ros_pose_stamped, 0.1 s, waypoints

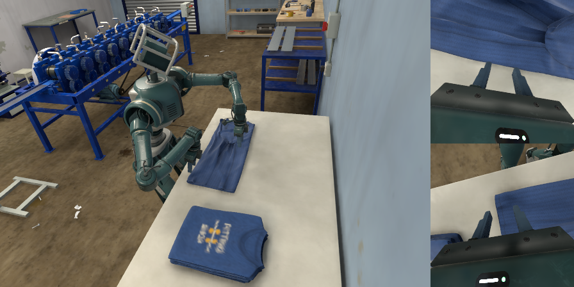R 265 -216 903, -18 -1 -98, 0 100 -1, 47. L 467 34 907, 0 -1 -100, 0 100 -1, 46. Base. Camera 737 -1215 1817, -26 77 -58, 96 27 -7
right_pose: {position: {x: 0.2646, y: -0.2162, z: 0.9029}, orientation: {x: 0.001, y: -0.996, z: 0.004, w: 0.088}}
right_gripper: {position: 0.0465}
left_pose: {position: {x: 0.4668, y: 0.0340, z: 0.9069}, orientation: {x: 0.000, y: 1.000, z: -0.006, w: 0.002}}
left_gripper: {position: 0.0460}
base: {forward: 0.0000, left: 0.0000, turn_left: 0.000}

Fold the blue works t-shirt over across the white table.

right_pose: {position: {x: 0.2648, y: -0.1928, z: 0.9029}, orientation: {x: 0.001, y: -0.997, z: 0.004, w: 0.080}}
left_pose: {position: {x: 0.4664, y: 0.0344, z: 0.9068}, orientation: {x: -0.005, y: 1.000, z: -0.005, w: 0.003}}
base: {forward: 0.0000, left: -0.0220, turn_left: 0.000}
